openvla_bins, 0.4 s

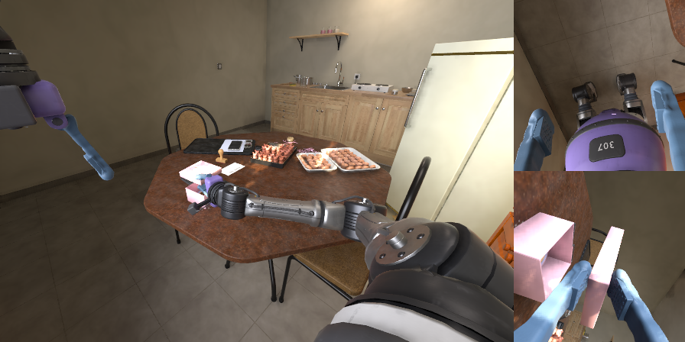R -186 38 685, -61 -21 76, -11 -93 -35, 19. L -262 20 260, 0 88 48, 68 -35 65, 100. Camera 493, 0 -88 -48

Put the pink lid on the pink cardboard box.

129 160 146 128 129 129 23 128 128 128 128 128 128 255
